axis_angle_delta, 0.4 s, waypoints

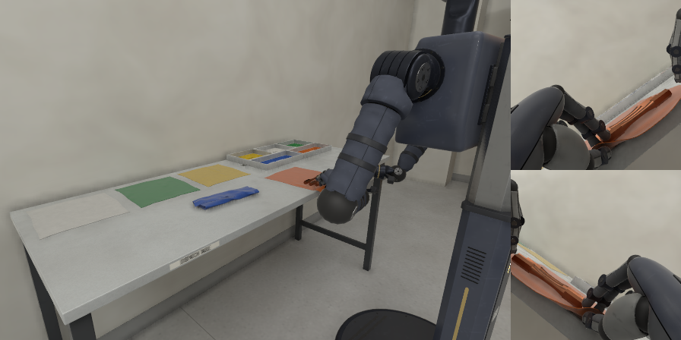R 452 -138 820, 68 46 -57, 48 32 82, 0, tips 15 38 125, 24 53 126, 6 51 126, -10 41 66, -21 39 59. L 428 21 820, 79 -22 -58, -55 16 -82, 2, tips 15 -32 125, 24 -50 125, 6 -47 126, -10 -41 66, -21 -39 60. Base. Camera -277 908 1211, 76 -58 -29, -61 -80 0

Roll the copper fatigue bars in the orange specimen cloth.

right position: -0.1 0.0 -0.2; rotation: -0.38 0.36 -0.85 0.2; thumb: 0.1 0.8 -0.3; index: -0.1 -0.6 -0.2; middle: 0.0 -0.6 -0.3; ring: 0.0 0.0 -0.1; little: 0.0 0.0 -0.1
left position: 0.0 0.1 -0.1; rotation: 0.48 0.12 0.87 0.2; gripper: 0.0; thumb: 0.1 -1.0 -0.2; index: -0.1 0.3 -0.1; middle: -0.1 0.4 -0.2; ring: 0.0 0.0 -0.2; little: 0.0 0.0 -0.2
